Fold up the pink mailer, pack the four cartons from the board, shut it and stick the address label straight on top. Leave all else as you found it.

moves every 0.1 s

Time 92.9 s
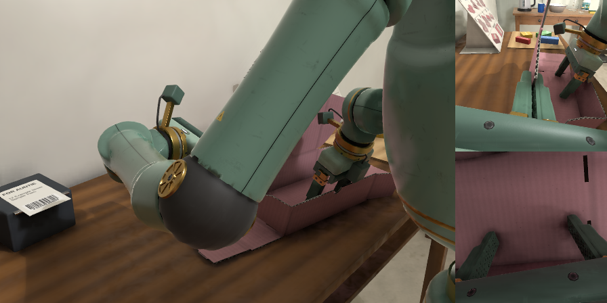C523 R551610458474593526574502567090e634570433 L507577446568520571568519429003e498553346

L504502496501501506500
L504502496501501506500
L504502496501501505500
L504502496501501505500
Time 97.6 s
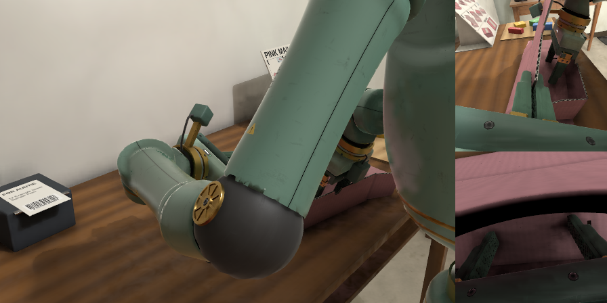C523 R551610458475593525573501568090e634570433 L514583436565526572565532431003e506553335

L498502502490499495500
L498502503488499493500
L498503503488500494500
L498504503489501494500
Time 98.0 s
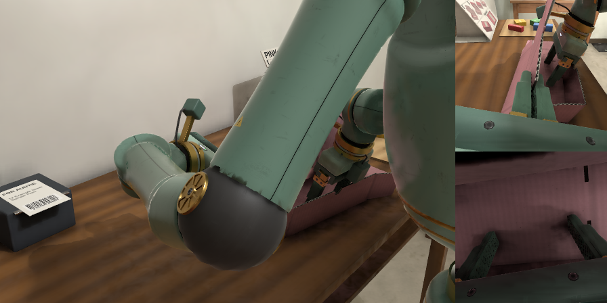C523 R551610458475593525573501568090e634570434 L513583437566528570568519429003e503551336

L498506503489501494500
L498508502489500494500
L499510501490500495500
L501511500
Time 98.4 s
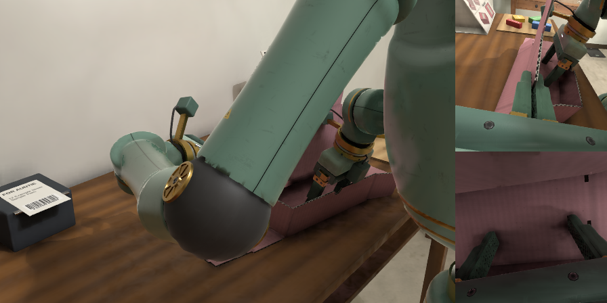C523 R551610458475593526573501568090e634570434 L512583438568529568569508428003e500550338

L502512498494501498500
L502513498
L502514498
L503515497
